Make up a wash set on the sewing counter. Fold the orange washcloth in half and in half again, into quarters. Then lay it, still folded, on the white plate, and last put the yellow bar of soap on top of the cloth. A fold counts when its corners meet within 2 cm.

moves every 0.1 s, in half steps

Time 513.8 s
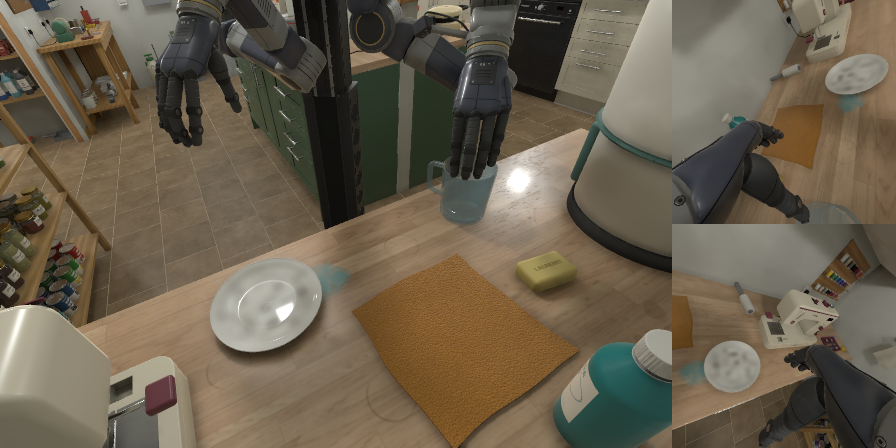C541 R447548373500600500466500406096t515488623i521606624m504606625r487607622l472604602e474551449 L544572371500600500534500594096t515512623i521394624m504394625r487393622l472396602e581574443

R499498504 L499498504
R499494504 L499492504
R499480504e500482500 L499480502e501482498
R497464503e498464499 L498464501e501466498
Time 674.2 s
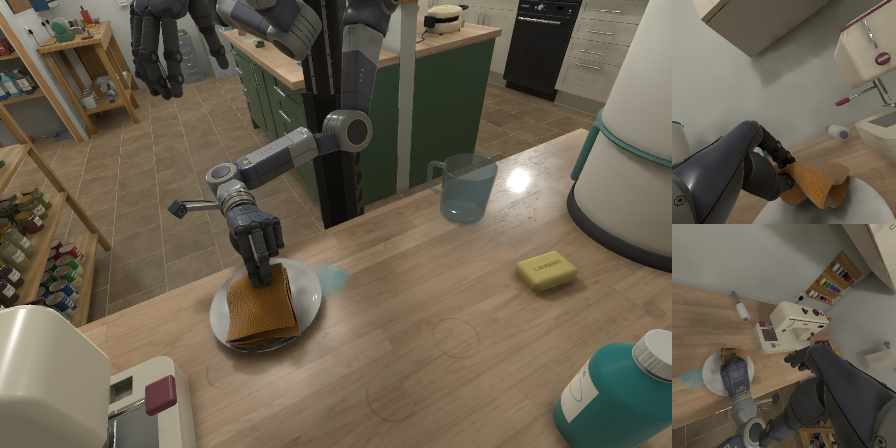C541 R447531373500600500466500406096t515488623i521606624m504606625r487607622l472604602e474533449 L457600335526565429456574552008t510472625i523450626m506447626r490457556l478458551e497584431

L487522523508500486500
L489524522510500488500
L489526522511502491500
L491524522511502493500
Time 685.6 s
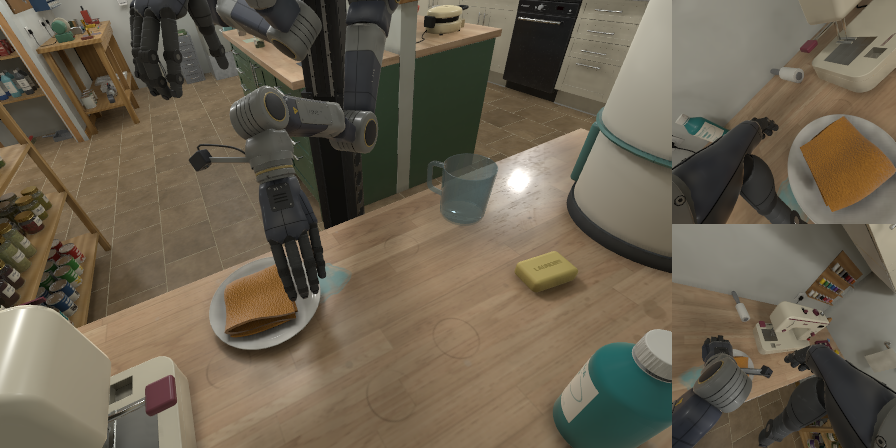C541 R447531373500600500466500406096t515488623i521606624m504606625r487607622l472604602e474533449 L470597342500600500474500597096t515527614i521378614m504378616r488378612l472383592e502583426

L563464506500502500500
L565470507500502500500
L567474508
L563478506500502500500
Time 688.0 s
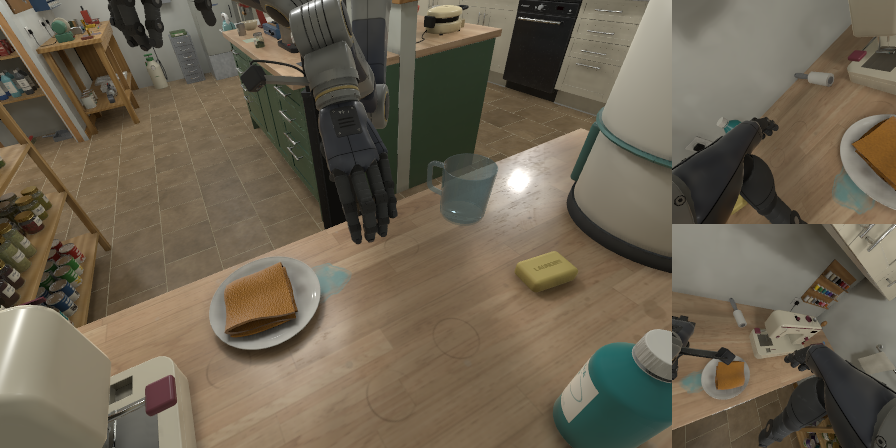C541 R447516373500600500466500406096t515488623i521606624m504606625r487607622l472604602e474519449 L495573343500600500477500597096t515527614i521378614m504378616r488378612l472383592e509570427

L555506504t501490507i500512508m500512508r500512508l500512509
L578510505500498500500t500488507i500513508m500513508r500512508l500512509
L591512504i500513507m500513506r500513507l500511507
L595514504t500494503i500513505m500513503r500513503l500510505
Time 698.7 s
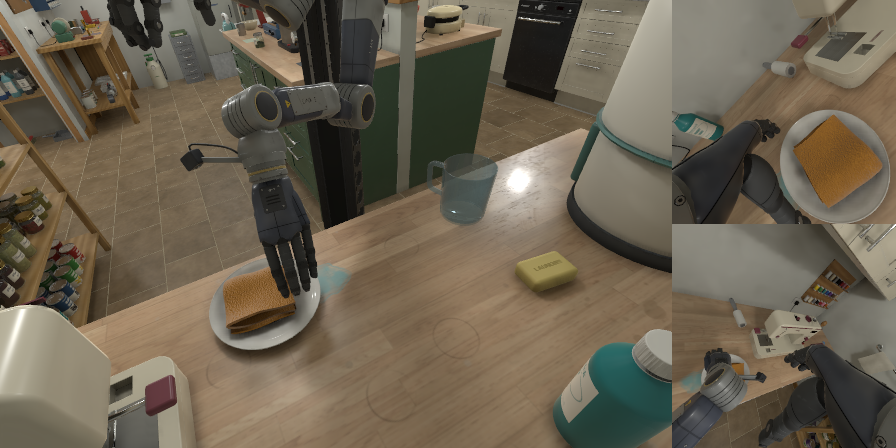C541 R447516373500600500466500406096t515488623i521606624m504606625r487607622l472604602e474519449 L467598344499600506474494596096t515522617i521384618m504383619r488383616l472386595e500570430

L572458497490502497500
L575462495490502497500
L576470498
L579478503496500499500
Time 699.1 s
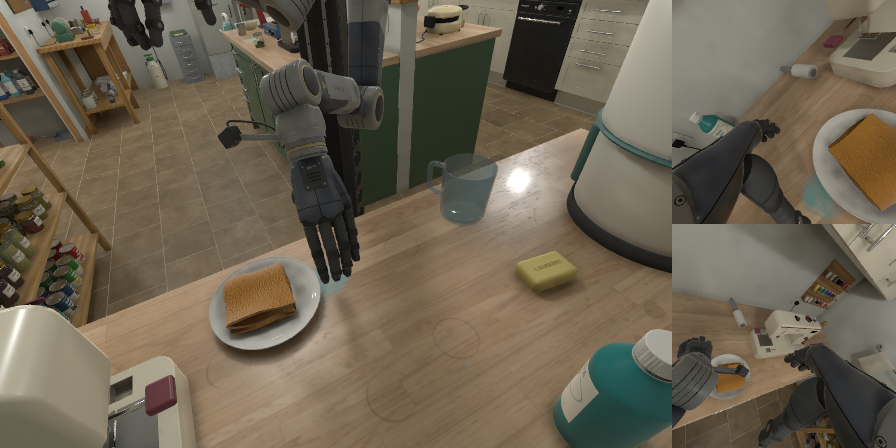C541 R447516373500600500466500406096t515488623i521606624m504606625r487607622l472604602e474519449 L484591343500600501475499597096t515522617i521384618m504383619r488383616l472386595e506572433

L579484507
L581486508
L577486507
L575488508501500498500
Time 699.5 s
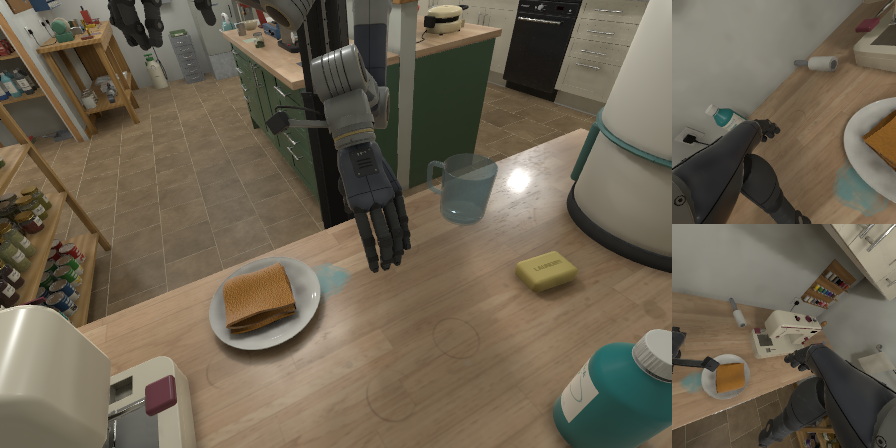C541 R447516373500600500466500406096t515488623i521606624m504606625r487607622l472604602e474519449 L502588343500600500475500597096t515522617i521384618m504383619r488383616l472386595e511574436

L565488507
L553490505
L528494504
hold
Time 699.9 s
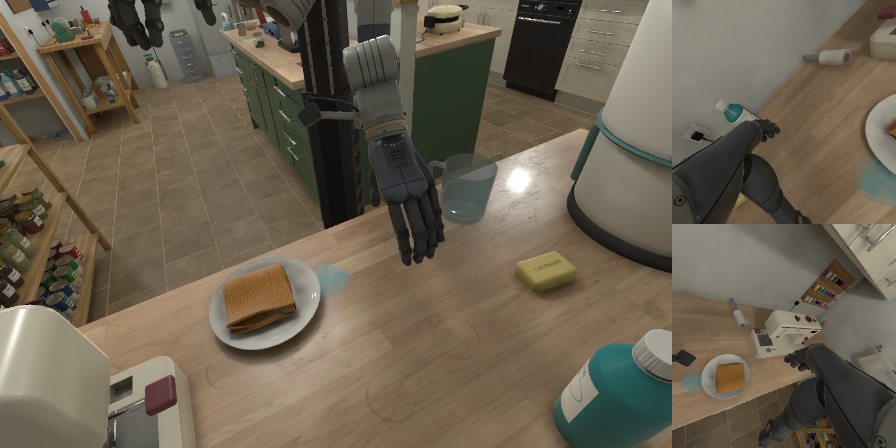C541 R447516373500600500466500406096t515488623i521606624m504606625r487607622l472604602e474519449 L511587344500600500475500597096t515522617i521384618m504383619r488383616l472386595e513575436

hold
hold
L499498504
L518498503t500492505i500507505m500509505r500508505l500508506
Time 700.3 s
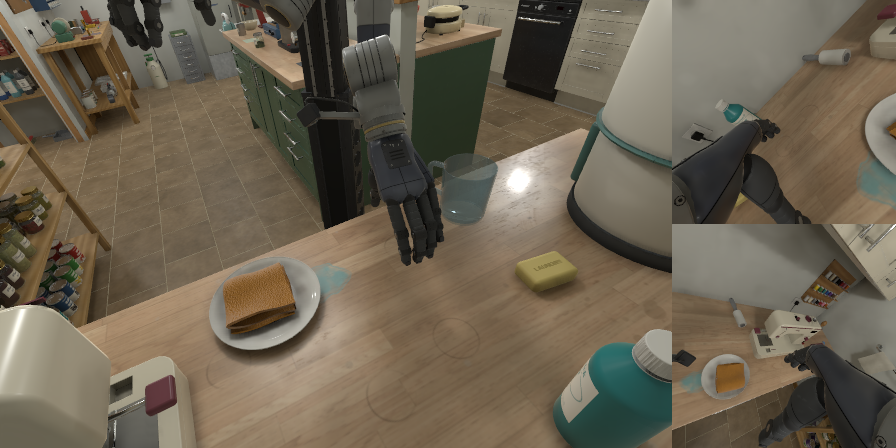C541 R447516373500600500466500406096t515488623i521606624m504606625r487607622l472604602e474519449 L511587344501600500475500597096t515522617i521384618m504383619r488383616l472386596e513575436

L549500504t500488506i500511506m500512506r500511506l500511508
L576500504500498500500i500512506m500512505r500512505
L593498503t500486503i500513504m500511502r500512502l500511506
L601498503498496499500t500489502i500509502m500511501r500511501l500509505
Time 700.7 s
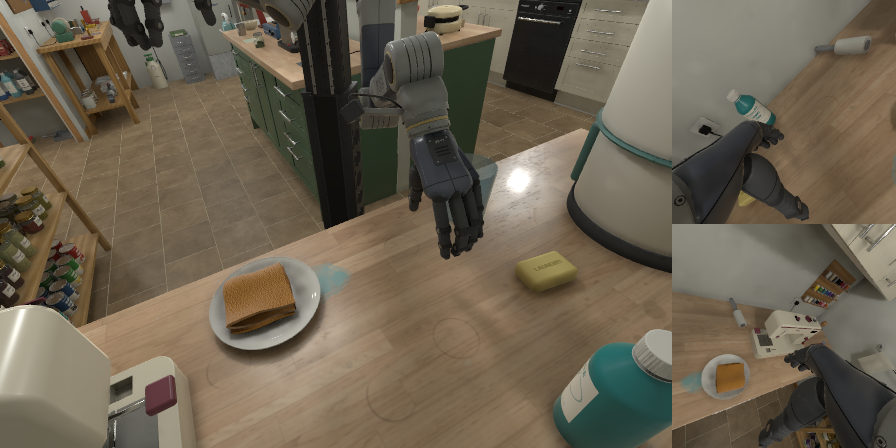C541 R447516373500600500466500406096t515488623i521606624m504606625r487607622l472604602e474519449 L526587344500600501474499597096t515510624i521397625m504397625r488397621l472398604e516575436

L601500503t500493501i500508501m500506500r500506500e528498492
L601500503500498500500t500500501i500505500m500505500r500505500l500501500
L603500504500498500500t500502500i500504500m500504500r500503500l501501500
L603498504498498499500t500499500
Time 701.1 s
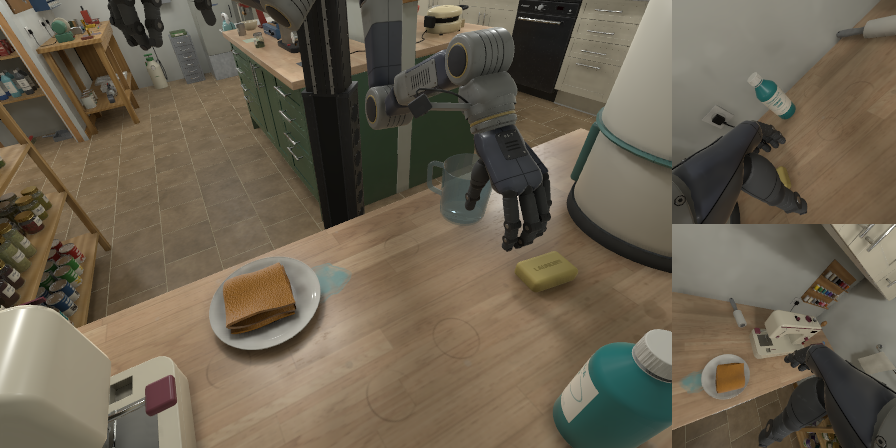C541 R447516373500600500466500406096t515488623i521606624m504606625r487607622l472604602e474519449 L552587344500600500472500596083t515504625i521406625m504406625r488405622l472405606e522574433

L601500503498496499500
L595508504t500497499
L586522505t500497500
L567538506500498500500i500502500m500501500
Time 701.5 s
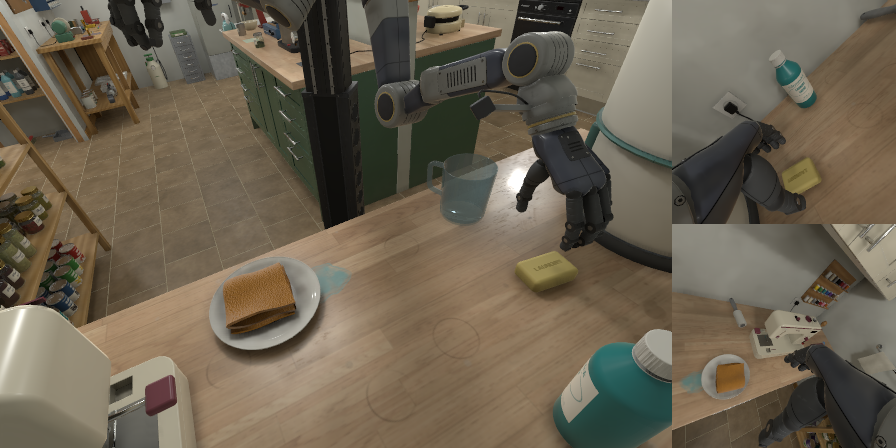C541 R447516373500600500466500406096t515488623i521606624m504606625r487607622l472604602e474519449 L570590344500600500471500596079t515501624i521407625m504407625r488406622l473405607e528571429

L541552504t499500500i501500500m499500500
L516554503t500499500l500502501
L505548504i500499500
L499532502
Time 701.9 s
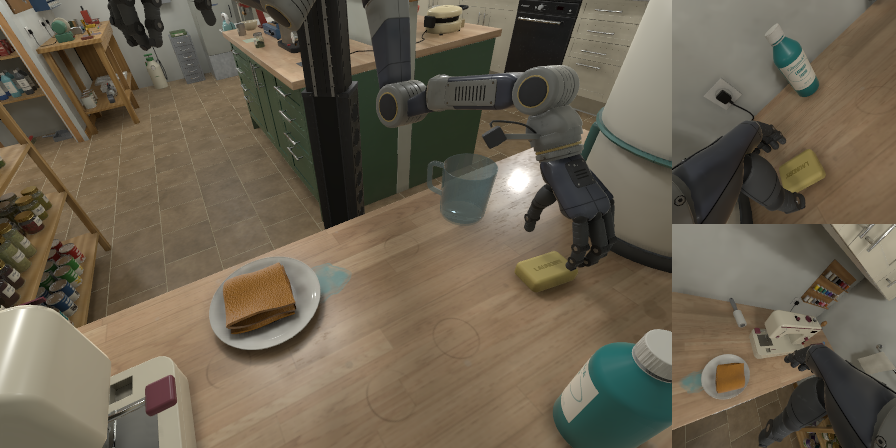C541 R447516373500600500466500406096t515488623i521606624m504606625r487607622l472604602e474519449 L576602344500600500470499595077t515499625i521407625m504407625r488406622l473407607e529572431

hold
Lt500501500l500499500
hold
Ll500499500
Ll500499500
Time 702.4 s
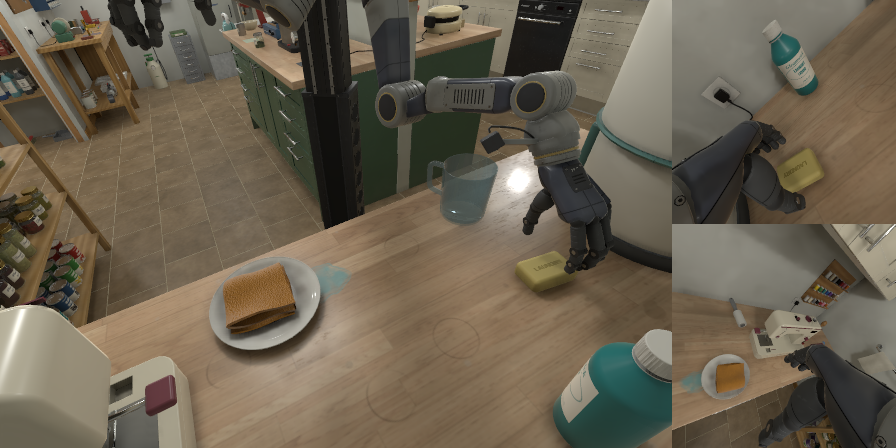C541 R447516373500600500466500406096t515488623i521606624m504606625r487607622l472604602e474519449 L576603344500600500470500595078t515500625i521407625m504407625r488406622l472406607e529572431

hold
hold
L498496501
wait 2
L499498504
L499502504
L499518502
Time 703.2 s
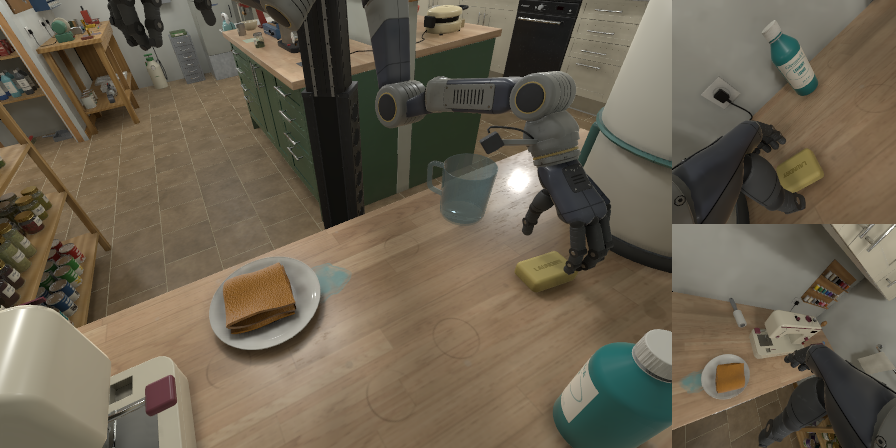C541 R447516373500600500466500406096t515488623i521606624m504606625r487607622l472604602e474519449 L576604344500600500470500595078t515500625i521407625m504407625r488406622l473406608e529572432

L502536499498502499500
L502544499
L499542502
L499534504500500500500
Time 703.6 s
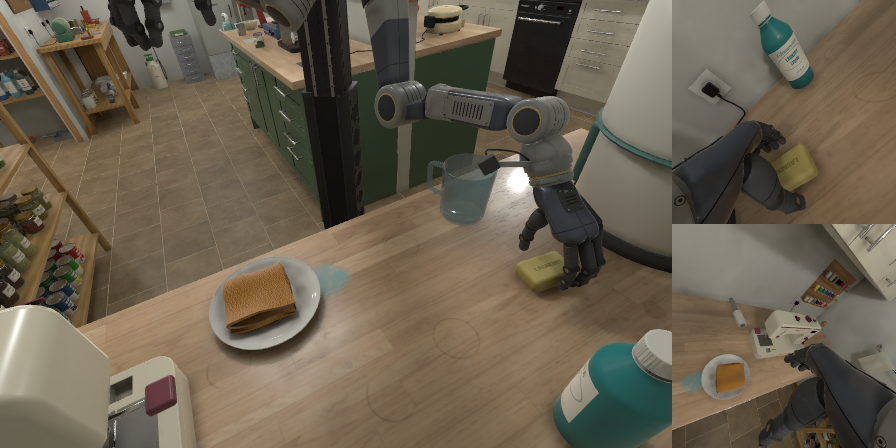C541 R447516373500600500466500406096t515488623i521606624m504606625r487607622l472604602e474519449 L576613343500600500471500596078t515500625i521407625m504407625r488406622l473406608e528573433

L499526504
L499514502
hold
hold
hold
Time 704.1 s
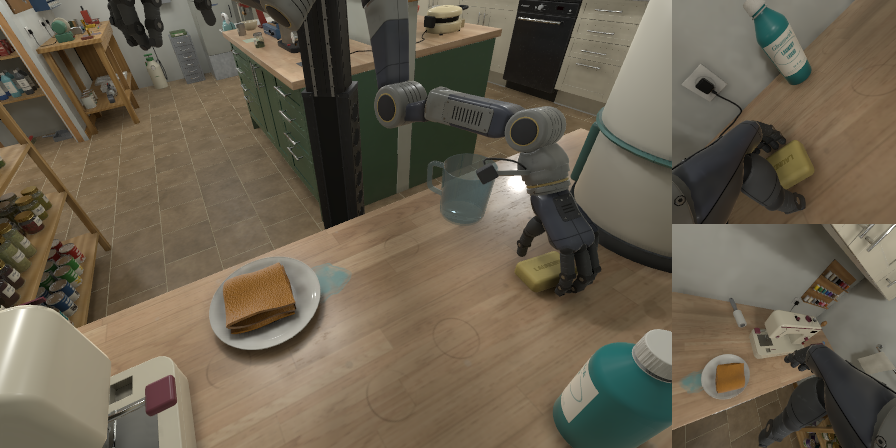C541 R447516373500600500466500406096t515488623i521606624m504606625r487607622l472604602e474519449 L577616343500600500471500596078t515500625i521407625m504407625r488406622l473406608e528573433

Lt500493500i500508500m500508500r500508500l500509502
Lt500489500i500512500m500512500r500512500l500512502
Li500511500m500512500r500512500l500513501
Lt500490500i500511500m500511500r500511500
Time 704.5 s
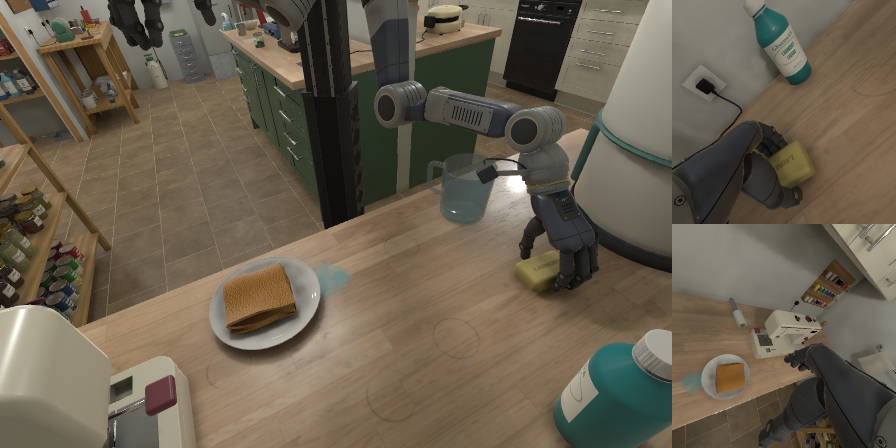C541 R447516373500600500466500406096t515488623i521606624m504606625r487607622l472604602e474519449 L577616343500600500471500596056t515490625i521418625m504419625r488418622l473420610e528573433

Lt500491500i500505500m500505500r500505500l500500499
Lt500498500i500505500m500504500r500505500l500501500
Lt500496499i500502499m500501499r500505500l500503500
Lt501490499i500505499m501503499
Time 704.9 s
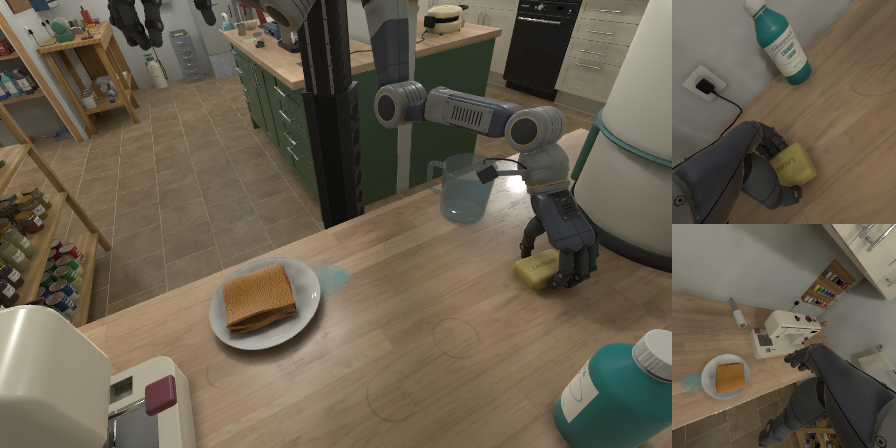C541 R447516373500600500466500406096t515488623i521606624m504606625r487607622l472604602e474519449 L577616343500600500471500596052t515489625i521422625m504422625r488423622l473423609e528573433

Lt501482498i500507499m501503499r500502500
hold
Lt500481497i500510499m500506499r500502499l500503500
Lm500507499
Li500511499
Lm500506499l500500499
hold
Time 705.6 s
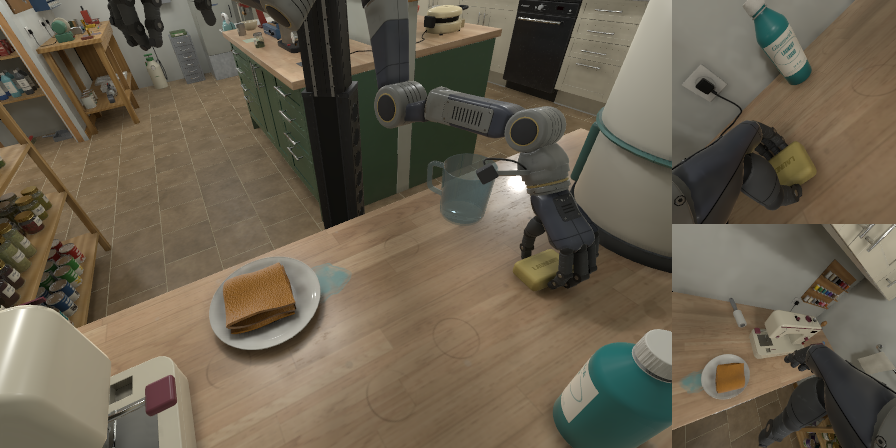C541 R447516373500600500466500406096t515488623i521606624m504606625r487607622l472604602e474519449 L577616343500600500471500596050t516488624i521423625m504423625r488423621l473425609e528573433

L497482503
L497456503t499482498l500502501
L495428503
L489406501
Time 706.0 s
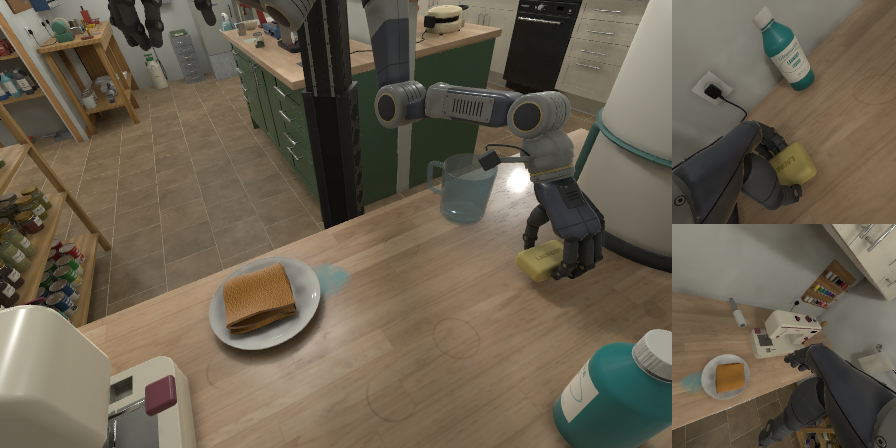C541 R447516373500600500466500406096t515488623i521606624m504606625r487607622l472604602e474519449 L576608343500600499471501596050t516488624i521423625m504423625r488423621l472426609e528573432

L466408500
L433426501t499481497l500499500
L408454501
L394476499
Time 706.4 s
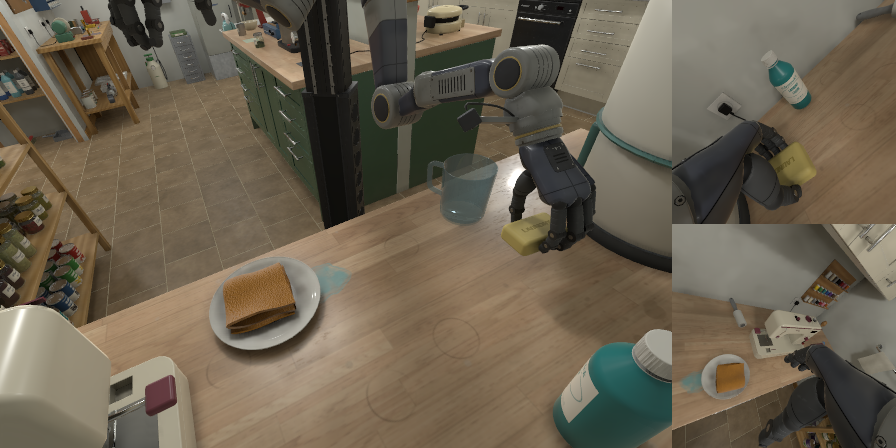C541 R447516373500600500466500406096t515488623i521606624m504606625r487607622l472604602e474519449 L563593343500600499471501596050t515488624i521423626m504423625r488423621l472425610e525573432

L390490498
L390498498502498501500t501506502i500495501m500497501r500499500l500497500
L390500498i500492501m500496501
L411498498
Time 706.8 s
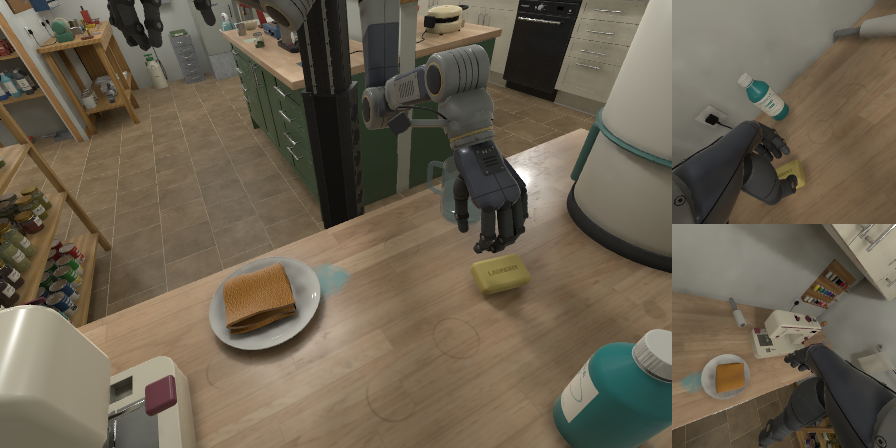C541 R447516373500600500466500406096t515488623i521606624m504606625r487607622l472604602e474519449 L539592342500600500470500595037t515478624i521427625m504425625r488424621l473423610e519575436

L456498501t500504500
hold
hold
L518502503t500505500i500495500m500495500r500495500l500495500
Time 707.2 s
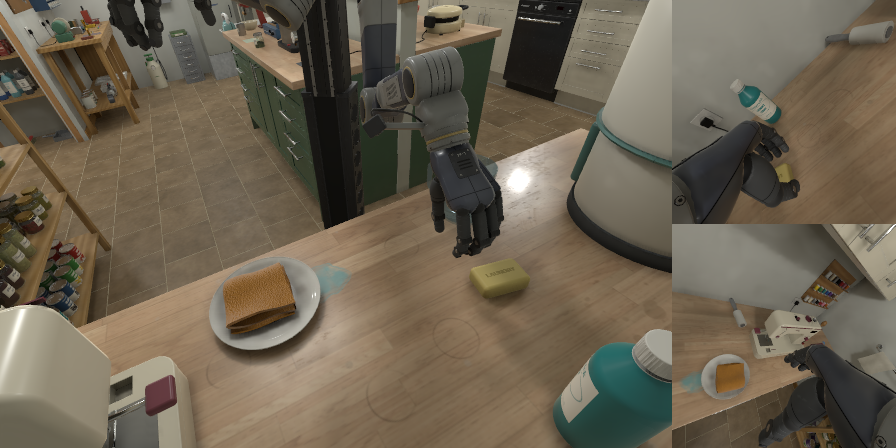C541 R447516373500600500466500406096t515488623i521606624m504606625r487607622l472604602e474519449 L534592342500600500470500595042t515482624i521424625m504424625r488424621l473422610e518575436

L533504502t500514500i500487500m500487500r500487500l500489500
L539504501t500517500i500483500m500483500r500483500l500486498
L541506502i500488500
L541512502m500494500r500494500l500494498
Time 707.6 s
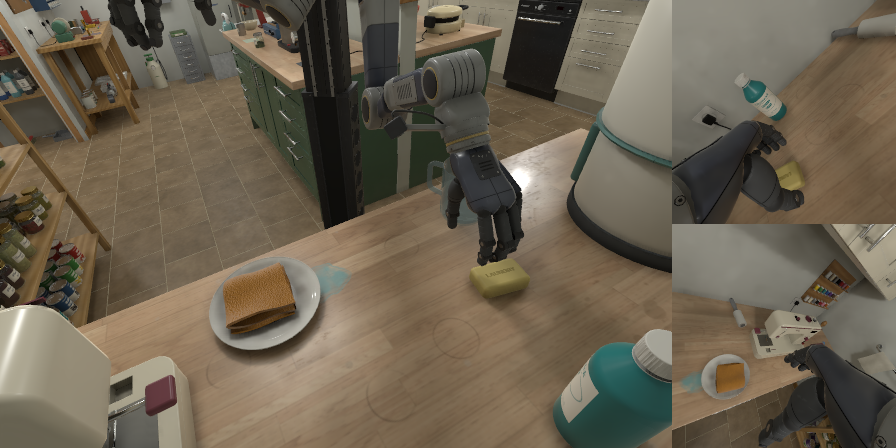C541 R447516373500600500466500406096t515488623i521606624m504606625r487607622l472604602e474519449 L542593342500600500470500595074t515497624i521408626m504408625r488408621l473410609e520575436

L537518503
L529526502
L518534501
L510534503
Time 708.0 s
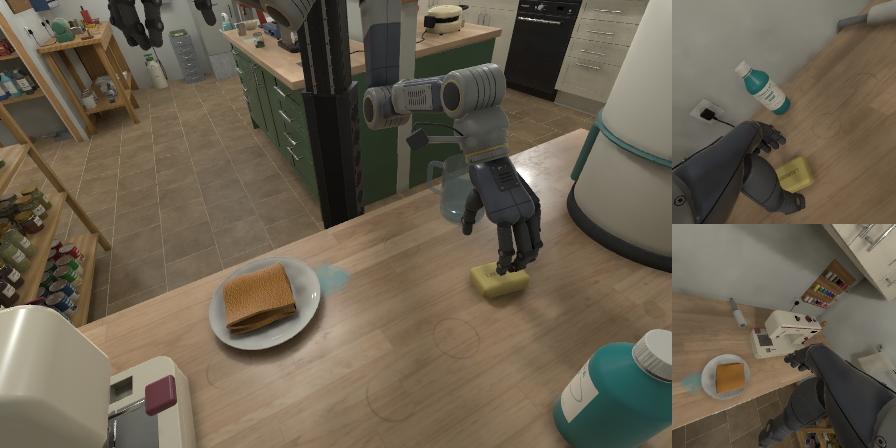C541 R447516373500600500466500406096t515488623i521606624m504606625r487607622l472604602e474519449 L549599341500600500470500595077t515500624i521407626m504407625r488406621l472405607e521575436

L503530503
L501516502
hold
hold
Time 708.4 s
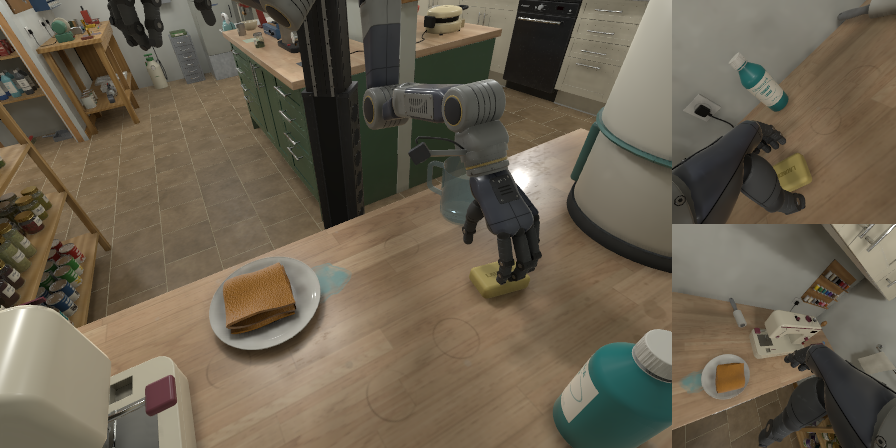C541 R447516373500600500466500406096t515488623i521606624m504606625r487607622l472604602e474519449 L550604341500600500470500595077t515500624i521407626m504407625r488406621l472405607e521575438

hold
L511506505498504499500
L524514505498506499500
L527524506500506500500
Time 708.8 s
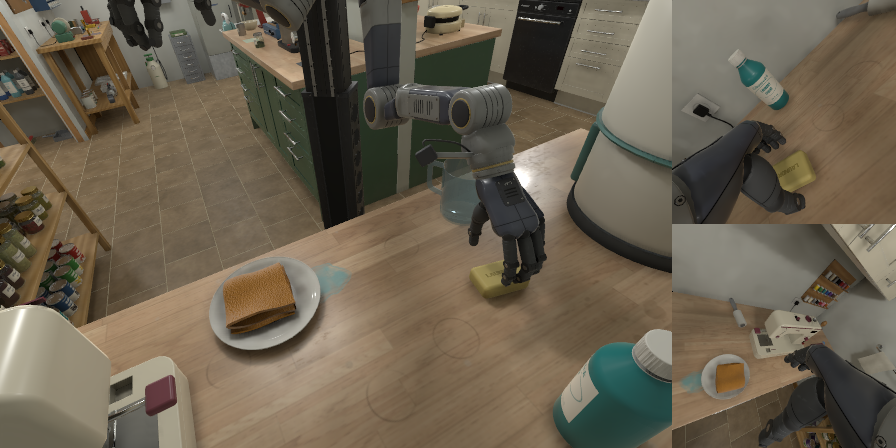C541 R447516373500600500466500406096t515488623i521606624m504606625r487607622l472604602e474519449 L553606342500600500473500596077t515500624i521407626m504407625r488406621l472405607e521576438

L525530506500506500500
L513536504
L503538503
L499532502
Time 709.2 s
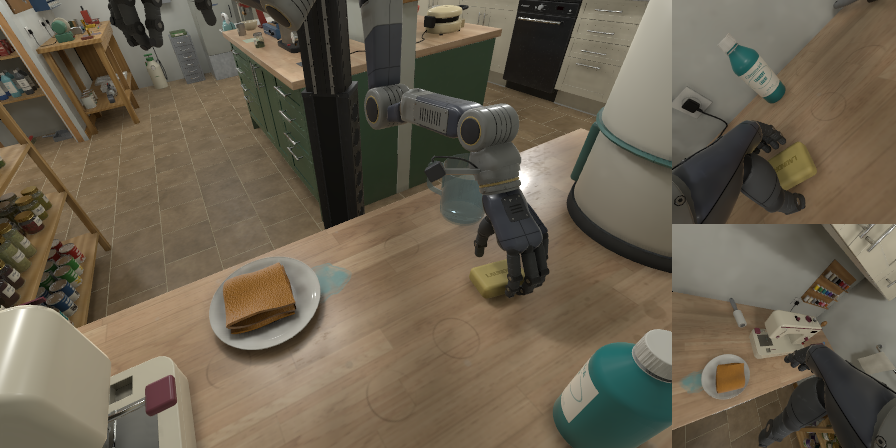C541 R447516373500600500466500406096t515488623i521606624m504606625r487607622l472604602e474519449 L556614342500600500475500597077t515500624i521407626m504407625r488406621l472405607e522576439

L499524502
L499512504
hold
hold
L498498501
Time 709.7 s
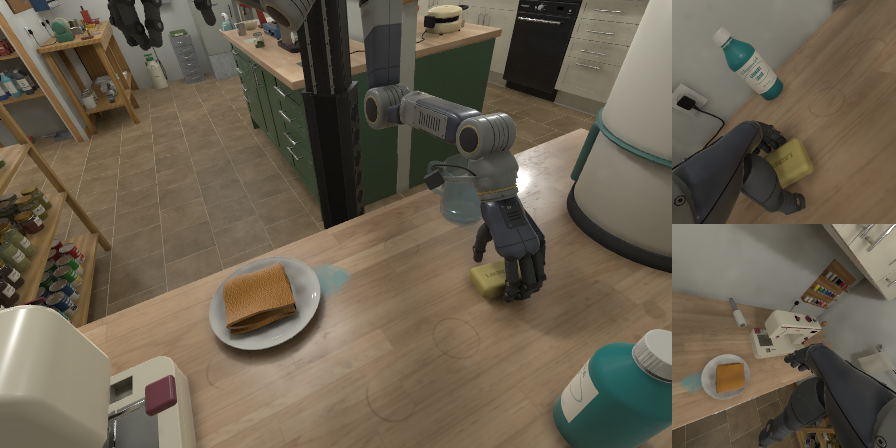C541 R447516373500600500466500406096t515488623i521606624m504606625r487607622l472604602e474519449 L556617342500600500474500597077t515500624i521407626m504407625r488406621l472405607e522576440

L498498501t500495500i500503500m500504500r500505500l500504501
Lt500487500i500511500m500512500r500513500l500511502
Lt500487500i500511500m500512500l500512502
Lt500488500i500511500m500512500r500512500l500511500
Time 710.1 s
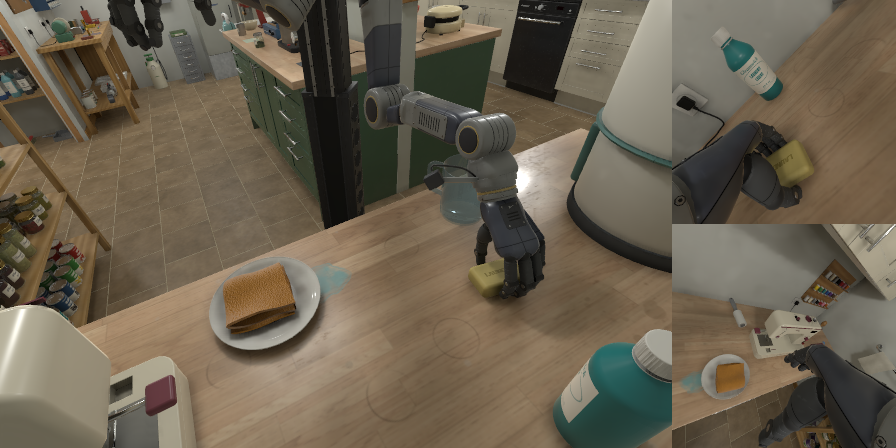C541 R447516373500600500466500406096t515488623i521606624m504606625r487607622l472604602e474519449 L556617342500600500475500597058t515490624i521416626m504416625r488417621l473416610e522576439

Lt500501500i500502500m500501500r500500501l500503499
Lt500494500i500503500m500501500r500501500l500502500
Lt501483498i500506499m500503499r500502500
Lt502473495i500513498m500508498l500502500
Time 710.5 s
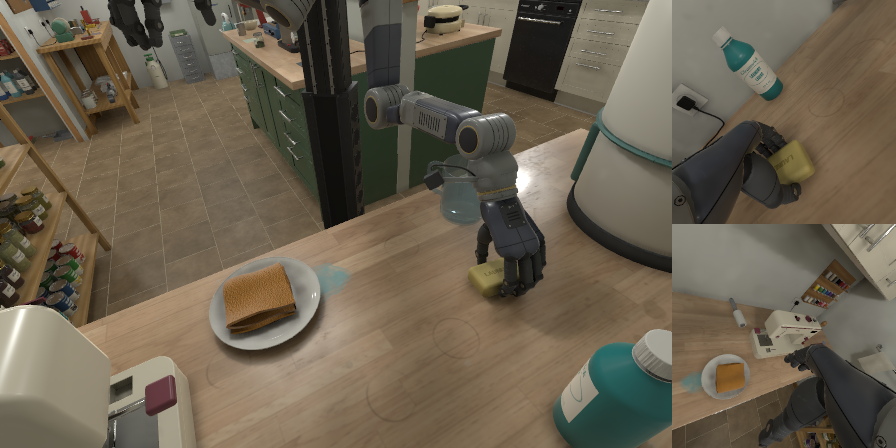C541 R447516373500600500466500406096t515488623i521606624m504606625r487607622l472604602e474519449 L556617342500600500475500597050t516485624i521419625m504419625r488420622l473420609e522576439

Li500514498r500504499
Lt501475495i500516498m500510499l500501500
Ll500502500
hold
Lt500474494m501509498r500503500
L499494502
